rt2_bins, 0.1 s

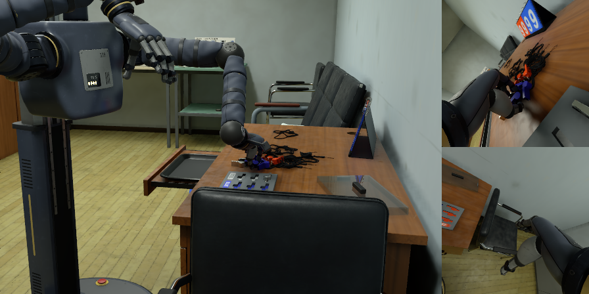R 470 -237 1116, 0 0 -100, 100 0 0, 96, tips 15 -12 123, 21 106 124, 4 106 125, -13 107 122, -28 104 102. L 481 330 784, -15 44 -89, -11 -90 -43, 17, tips 15 -25 124, 15 -70 126, 6 -44 74, -10 -40 66, -21 -39 59. Base. Camera 1122 -1147 1234, -45 86 -24, 89 46 1

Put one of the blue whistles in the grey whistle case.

0 128 128 128 128 128 128 0 128 128 128 128 128 128 128 128 128 128 128 128 128 128 128 128 128 128 128 128 128 208 128 127 128 128 130 128 128 128 128 128 128 128 128 128 128 128 128 128
